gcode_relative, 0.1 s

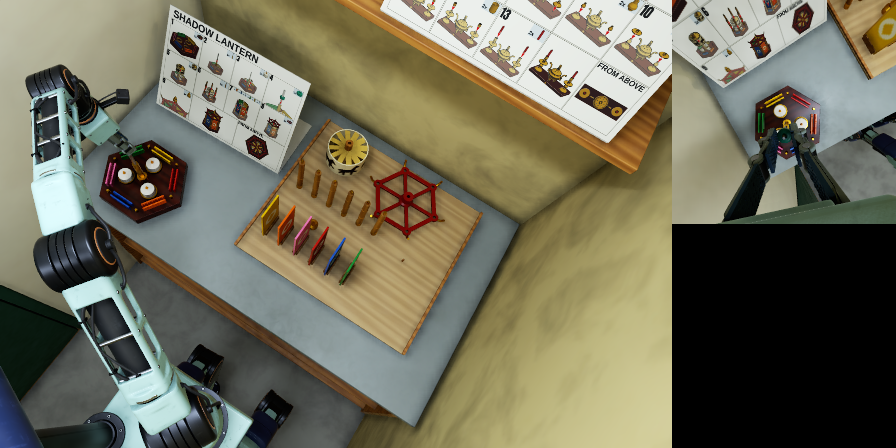R 443 502 227, 20 -5 -98, -26 -97 0, 22. Base. Camera 153 -121 1321, 34 8 -93, 52 -84 12

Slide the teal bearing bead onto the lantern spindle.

G91 G1 X-0.3 Y-0.8 Z-11.8 A0.0 B0.0 C0.0 S0.1
